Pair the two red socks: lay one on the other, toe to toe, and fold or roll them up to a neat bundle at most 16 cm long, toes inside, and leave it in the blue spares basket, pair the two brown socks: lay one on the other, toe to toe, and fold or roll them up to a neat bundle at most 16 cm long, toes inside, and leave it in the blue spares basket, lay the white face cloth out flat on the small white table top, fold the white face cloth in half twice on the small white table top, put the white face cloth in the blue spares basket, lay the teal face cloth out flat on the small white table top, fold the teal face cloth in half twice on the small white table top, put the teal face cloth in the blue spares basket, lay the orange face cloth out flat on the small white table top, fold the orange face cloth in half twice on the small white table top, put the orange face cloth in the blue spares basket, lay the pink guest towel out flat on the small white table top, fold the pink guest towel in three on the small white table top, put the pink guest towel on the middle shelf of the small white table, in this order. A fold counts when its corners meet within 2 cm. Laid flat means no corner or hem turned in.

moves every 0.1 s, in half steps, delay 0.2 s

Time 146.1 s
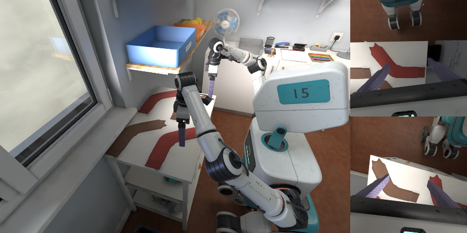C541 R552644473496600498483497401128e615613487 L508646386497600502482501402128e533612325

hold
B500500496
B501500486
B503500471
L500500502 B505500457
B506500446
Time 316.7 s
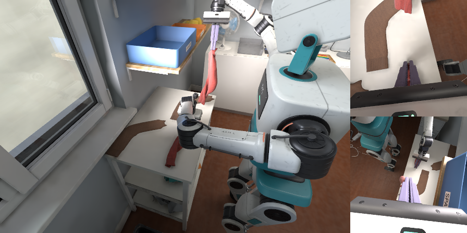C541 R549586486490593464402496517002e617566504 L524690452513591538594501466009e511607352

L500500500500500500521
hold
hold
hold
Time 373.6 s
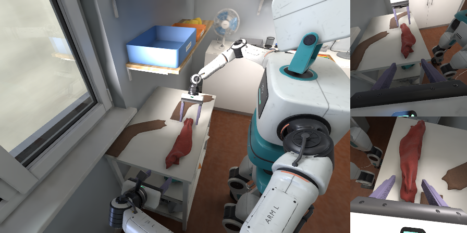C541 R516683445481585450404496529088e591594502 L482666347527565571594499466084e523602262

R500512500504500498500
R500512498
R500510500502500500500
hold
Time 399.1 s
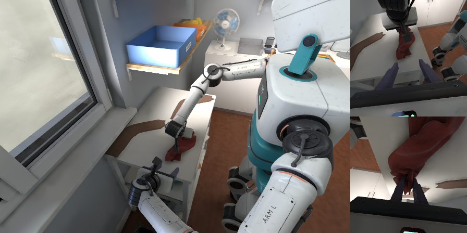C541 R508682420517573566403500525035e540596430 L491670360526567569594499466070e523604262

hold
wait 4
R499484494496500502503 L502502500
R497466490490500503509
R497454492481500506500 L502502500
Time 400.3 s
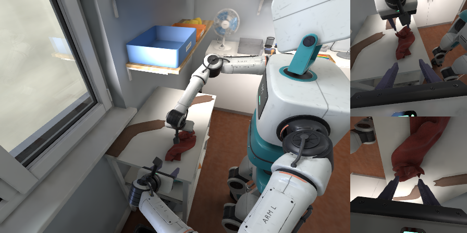C541 R508673419513582556403499525063e540587441 L491670360526567569594499466070e523604262

R518472534467500509503 L502496516492500503510
R520482534467500507500 L500496518494500501500
R522492535467500507504 L500498518494500501503
R519500528467502509500 L502500518494500501500e487492513
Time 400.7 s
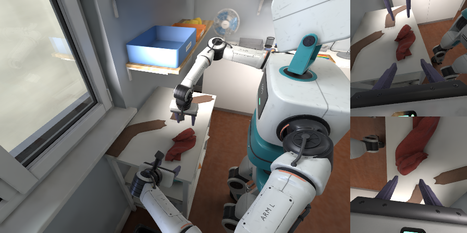C541 R511664425506594533403497525070e549578466 L492670363524571566594499466080e521603264

R518504522469504509503 L502502518494500503500
R518504520469504509500 L502502520496500504500
R520502522469504509504 L502502522496500502505
R521498530469506509500 L501502524496500502500
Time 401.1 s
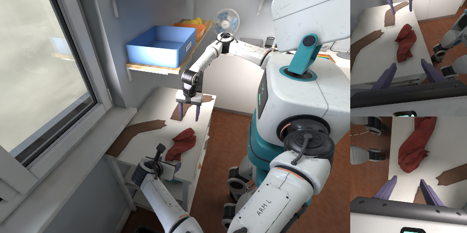C541 R516662432499600509404497527077e564579485 L492670367523575562594499466083e518602267

R524496539469508509503 L501504526494500501503
R527500545469510511500 L503504526494500501500
R527502549471510511500 L503504526496500502500
R527502551471510511500 L503504526496500502500
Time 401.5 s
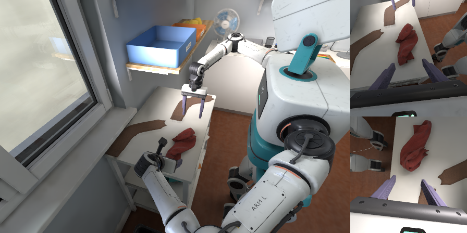C541 R521661440490598483406496533084e590586502 L492671373522578559594499466091e515602272

R526500553473512511505 L503504526496500502504
R528500555475512509500 L503506528
R526500553477510510500 L503506528498500502500
R521502545481508510500 L502506520496500502500
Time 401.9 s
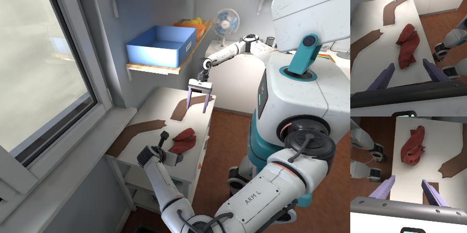C541 R527662451480592466409496541089e608589506 L493671379521580557594499466095e512602275

R517502532485506506500 L502504514498500502500
R508502517494504503500
R502500502498502500504 L500500502500500500504
R500500498
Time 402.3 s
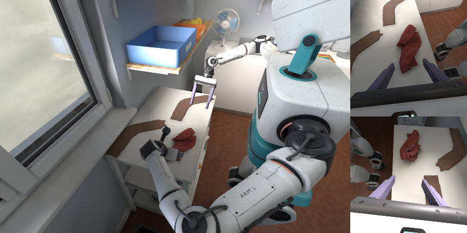C541 R532662461471584454412496547089e623590507 L494673383520581555594499466095e510603279

L500500502
hold
R500500500502500500497 L500500500500500500503
L500500500500500500497
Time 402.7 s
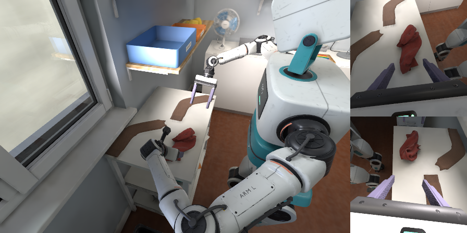C541 R532662461471584453412496548093e624590507 L494673384520581555594499466099e510603279

R500500500500500500500
L500500500
hold
hold
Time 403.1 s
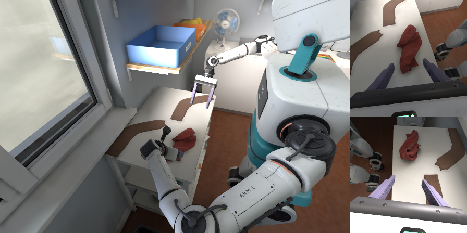C541 R532662461471584454412496548090e624590507 L494673384520581555594499466096e510603279

L495500508498500502489
L490502519496500502472
L487502529492500503500
L488502535490500503485
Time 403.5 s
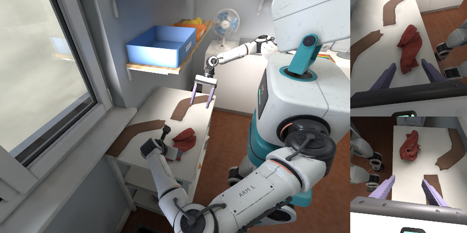C541 R532662461471584454412496548090e624590507 L493673385520582554594500466075e510603280

L488502539492500503500
L488502539491500505486e479488550
L490500539489500505500
L490498541489498505489
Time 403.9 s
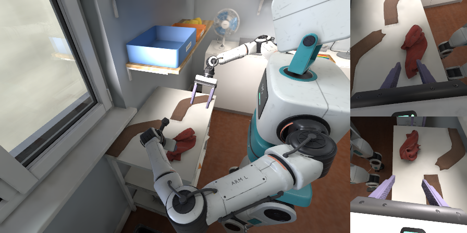C541 R532662461471584454412496548090e624590507 L491673393518585549594499466043e505602289

L491498543492498503500
L491498543492500503490
L492500541489500505500
L492502541489500505494
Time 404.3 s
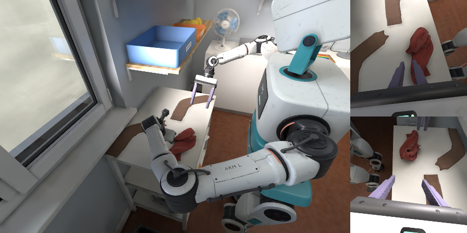C541 R532662461471584454412496548090e624590507 L489673402516589542594499466019e502599301

L494508540492500503500
L494516536492500503497
L496518534493500505500
L500520534494500503500
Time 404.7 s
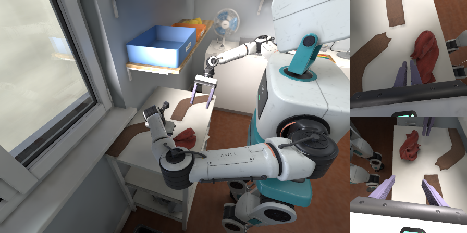C541 R532662461471584454412496548090e624590507 L487674411513593535594499466007e500598314

L501528528492500503500
L500534520492500503500
L501538512494500503500
L501540506496500504503
